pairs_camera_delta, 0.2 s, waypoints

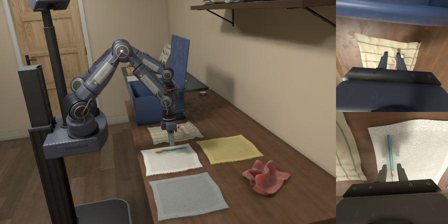R 18 153 1527, 8 94 33, 20 31 -93, 28. L 18 -15 1837, 8 94 33, 98 -14 17, 23. Base. Camera 711, -8 -94 -33

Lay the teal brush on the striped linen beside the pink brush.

R: position x=+0 y=+9 z=+4 rotation rx=+0.0 ry=-0.1 rz=+0.0 grip=-1 | L: position x=+35 y=-2 z=+9 rotation rx=+0.2 ry=+0.1 rz=-0.3
